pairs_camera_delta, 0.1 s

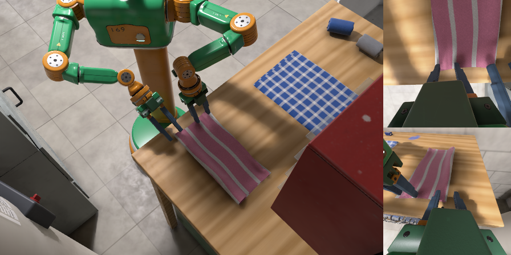R -56 17 1105, 64 74 20, -70 67 -26, 34. L 34 -42 1151, 25 54 80, -74 64 -20, 36. Camera 1906, -3 -48 -87

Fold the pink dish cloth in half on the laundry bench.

R: position x=+0 y=+2 z=+0 | L: position x=+3 y=-2 z=+1 rotation rx=+0.1 ry=+0.1 rz=-0.1 grip=-1
